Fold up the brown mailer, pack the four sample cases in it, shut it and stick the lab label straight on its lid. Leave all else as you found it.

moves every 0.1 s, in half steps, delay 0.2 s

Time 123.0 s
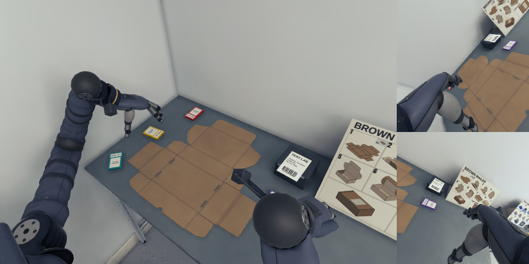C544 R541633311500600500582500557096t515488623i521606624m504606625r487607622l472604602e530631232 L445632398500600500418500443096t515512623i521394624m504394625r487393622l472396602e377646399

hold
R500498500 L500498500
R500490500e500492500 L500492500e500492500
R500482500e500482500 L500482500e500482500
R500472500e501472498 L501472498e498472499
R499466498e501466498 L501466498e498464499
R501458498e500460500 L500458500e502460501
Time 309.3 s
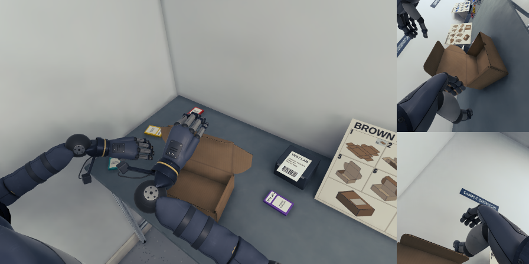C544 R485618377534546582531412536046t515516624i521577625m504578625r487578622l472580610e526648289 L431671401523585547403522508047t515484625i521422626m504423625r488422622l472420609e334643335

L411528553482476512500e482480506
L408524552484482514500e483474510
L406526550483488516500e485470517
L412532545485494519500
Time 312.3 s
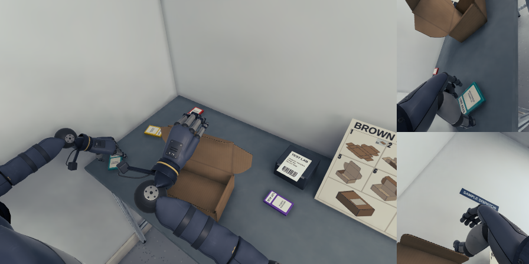C544 R485619377534546582531412536046t515516624i521577625m504578625r487578622l472580610e526648289 L394697421495595530401500485053t515499625i515406626m506456575r490460566l479461560e332639338

hold
Lt501498500i500503500
Lt501490501i501512501m500500497r500499498l500500498
Lt501481501i501520501r500500497
R516490488501504498500 Lt502468498i502532498m500500497r500500497l500500497
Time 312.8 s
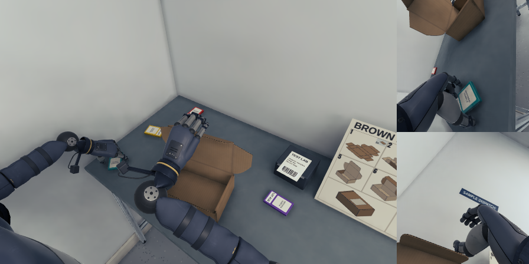C544 R485618377534546582531412536046t515516624i521577625m504578625r487578622l472580610e526648288 L394698420495595531401500485055t514501625i514405625m506456574r490460566l479461560e333639338

R535476468501508496500 Lt504461493i504538493m500500497r500500497
R554490452503510495500e542496459 Lt504466491i504533491m500500497r500500497l501499498
R564524445503508495500e554498429 Lt505460487i506540486m500500497r500500497l501499498
R569548442503508495500e555500409 L499504498t505460487i506541485m500500497r500500497l501499498
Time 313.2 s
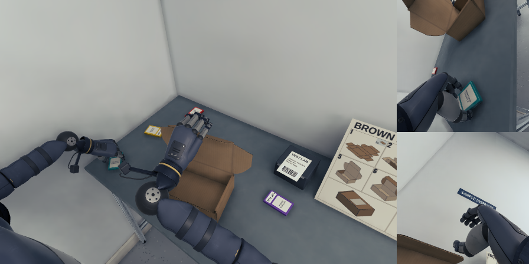C544 R490615372538544581530411534046t515516624i521577625m504578625r487578622l472580610e530647284 L394698421496595531401500485032t513485625i514421626m506456570r490460562l479461556e333639338

R569556444503506497500e551496402 L498496499t506459487m500500497l500500498
R566558445501506498500e548486403 L498478499i507540486m500500497r500499497l500500498
R567558443501504498500e546478405 L498456499t504459487i506538487m500500497l500500498
R567556443e544468404 L500438500t503461488i506537488l500499498
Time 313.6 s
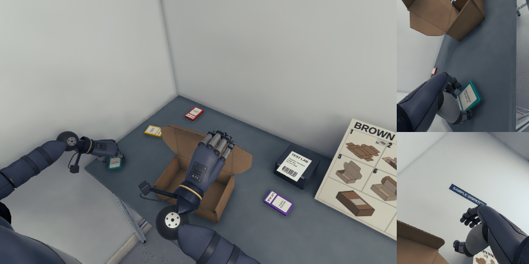C544 R505625360543541580529409531046t515516624i521577625m504578625r487578622l472580610e542646264 L394698420495595530401500485032t514486625i514422625m506456566r490460559l479460554e332639338

R569558444e542460406 L502426499t502464490i505534490m500499498r499499499
R569558444e535452414 L519424484503496488500t502465491i503533490r499499499
R569560444e532450419 L545432464507492475500t505461489i502538488l500499499
R568558446499498502500e528444427 L566448447506488470500t505463490i505536489r500499499
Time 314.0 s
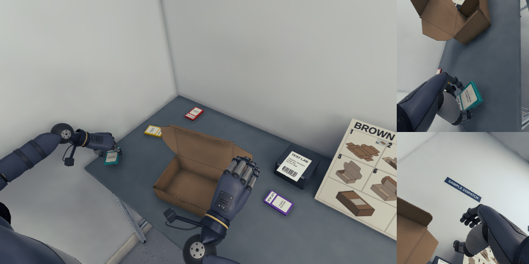C544 R520638348544541580529409530046t515516624i521577625m504578625r487578622l472580610e551638244 L394684420496595531401501485032t513486624i516422626m506455563r490459557l479459552e327633339

R568560446497496503500e524442434 L579460442503484472500t504464490i504535489
R568562446497494503500e519442443 L590470443502480476500t504463490i502536489r500499499e524552463
R568564448497494503500 L595478445499478481500t505461489i503538488e546570467
R564570453497492505500 L597480447495476486500t505463490i506536489e570582471
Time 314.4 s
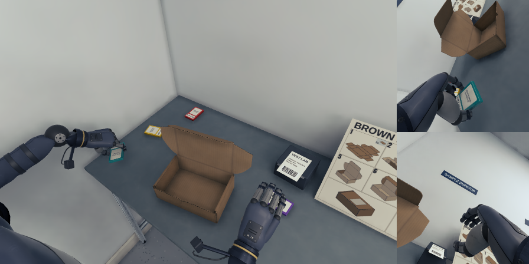C544 R534650336542542580529410532046t515516624i521577625m504578625r487578622l472580610e556626230 L409674409512593535405521476032t513486624i515422626m506455563r490458556l478458551e328639331

R554576459496490507500 L599484448492472492500t504465491i506534490
R536556472497492505500 L600486452491468495500t502466491i505532491
R515524490 L601488456491464502500i503533490
L595492461490464506500t502465491i504534490
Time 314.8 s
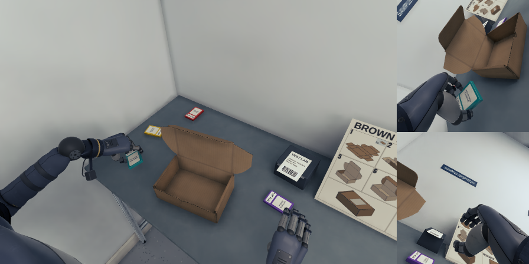C544 R546665327535545582530412536046t515516624i521577625m504578625r487578622l472580610e557619224 L430670398513593534414528457032t515486625i516422626m506455563r490457556l478458551e346656325

L589494468489464510500i505533490
L582498472490464514500
R500500500 L579500474490466516500e619508521
L575502476492468516500e596490542
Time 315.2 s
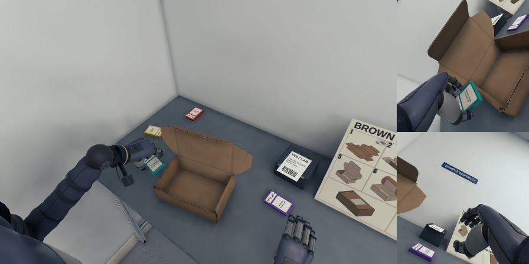C544 R547667327534546582531412536046t515516624i521577625m504578625r487578622l472580610e557619224 L450668390501596528428520434032t514486624i514422625m506455563r490457556l478458551e376666325

L569506481491468518500e585478554
L562514485491466518500e582474551
L554520490493468519500e585476531
L537516493496478515500i505534490e564484509
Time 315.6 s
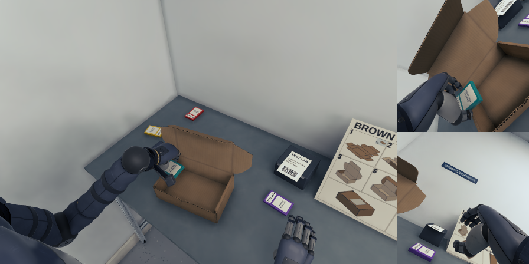C544 R547667326534546582531412536046t515516624i521577625m504578625r487578622l472580610e557620224 L465670385483597519444506417032t514486624i514422625m506455563r490457556l478458551e395663335

L518506494e529492499
hold
hold
hold
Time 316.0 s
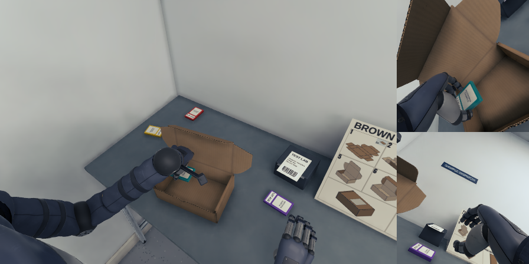C544 R547667326534546582531412536046t515516624i521577625m504578625r487578622l472580610e557619224 L471672383472595514456500410032t514486624i514422625m506455563r490457556l478458551e403661336

hold
R501500498
R499498496 L499498498
Lt501465491
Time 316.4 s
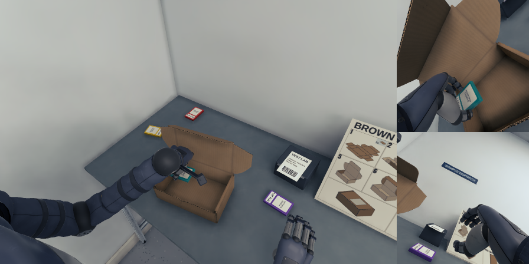C544 R547667327534546582531412536046t515516624i521577625m504578625r487578622l472580610e557619224 L471672383472595514455500411032t514486624i514422625m506455563r490457556l478458551e403661336

hold
hold
hold
L499528498
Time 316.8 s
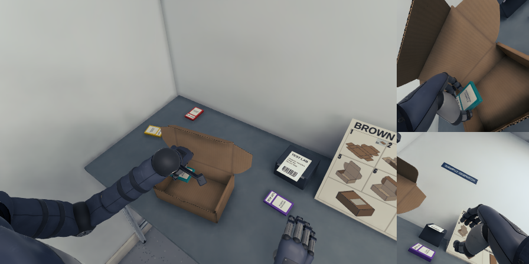C544 R547667326534546582531412536046t515516624i521577625m504578625r487578622l472580610e557619223 L470672383472595514455500411032t512486624i514422625m506455563r490457556l478458551e403661336

R500498500 L497556497
L497572497
L498572499
L500570500
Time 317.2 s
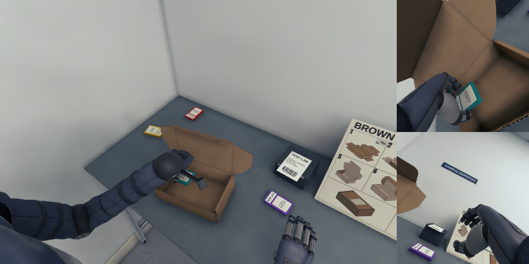C544 R547666326534546582531412536046t515516624i521577625m504578625r487578622l472580610e557619223 L470680383472595514455500411032t512486624i514422625m506455563r490457556l478458551e400663333

L500564500
L501550498
L501534498
L500516500
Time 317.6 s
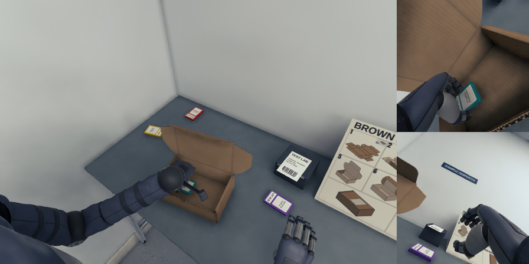C544 R547666326534546582531412536046t515516624i521577625m504578625r487578622l472580610e557619223 L470694383472595514455500411032t512486624i514422625m506455563r490457556l478458551e397665329

Lt505465491
hold
hold
hold
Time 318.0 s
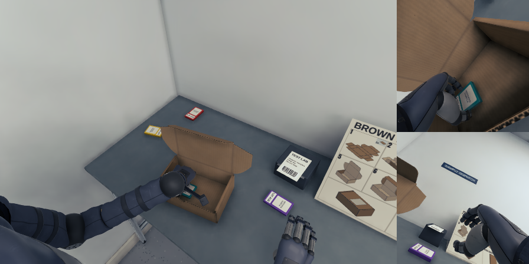C544 R547666326534546582531412536046t515516624i521577625m504578625r487578622l472580610e557619223 L470697383472595514455500411032t512486624i514422625m506455563r490457556l478458551e397665329

hold
L498498499
hold
hold
hold
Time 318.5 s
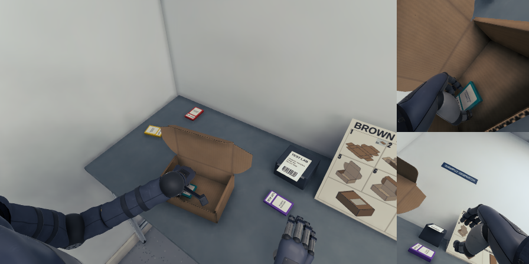C544 R547666326534546582531412536046t515516624i521577625m504578625r487578622l472580610e557619223 L470697383472595514455500411033t513486624i514422625m506455563r490457556l478458551e397665329

Lt501482497i502518497
Lt499500500i500501500
Lt500501500i500499500
Lt500502500i500497500
Lt500503500i500497500
Lt501508500i500493500m500501503r500501502l500501501
Lt502510500i501489500m500501507r500502506l501503503
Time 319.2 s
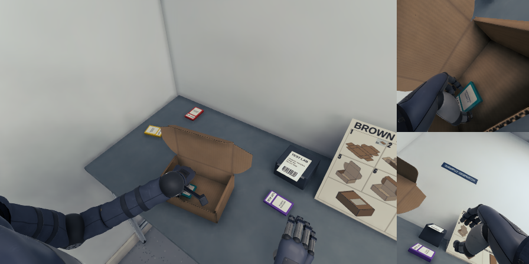C544 R547666326534546582531412536046t515516624i521577625m504578625r487578622l472580610e557619223 L470697383472595514455500411037t513489624i514419625m506455563r490457556l478458551e397665329

Lt502507500i501493500m500502507r500501504l500501504
Lt501502500m500500506r500501503l500501503
Lm500500505r500501505l500499504
Ll501501504
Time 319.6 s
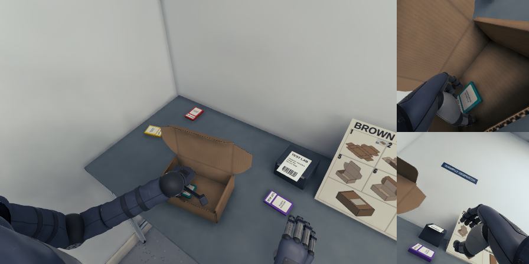C544 R547666326534546582531412536046t515516624i521577625m504578625r487578622l472580610e557619223 L470697383472595514455500411050t515498625i515409625m506457570r490459560l478460554e397665329

Lr500500504l501501504
L500492500
L500478500
L500454500e506494516
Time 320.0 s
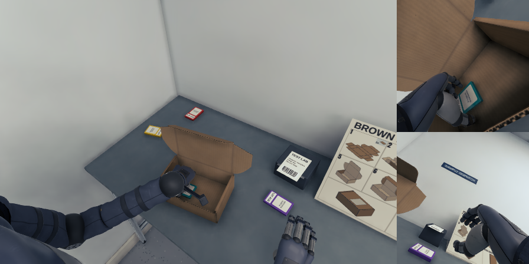C544 R547666326534546582531412536046t515516624i521577625m504578625r487578622l472580610e557619223 L470697383472595514455500411050t515498625i515409625m506457574r490460565l479461559e397665329

L500424500
L499404502
L500400500
L484406506498500493500
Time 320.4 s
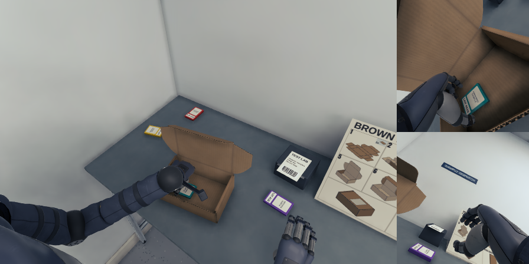C544 R547666326534546582531412536046t515516624i521577625m504578625r487578622l472580610e557619223 L470685383473595514455500411050t515498625i515409625m506457574r490460566l479461559e399663333

L452418516495500478500e470496521
L421442526493500471500e418498528
L398468533491500471500e392500517
L391484537492500475500
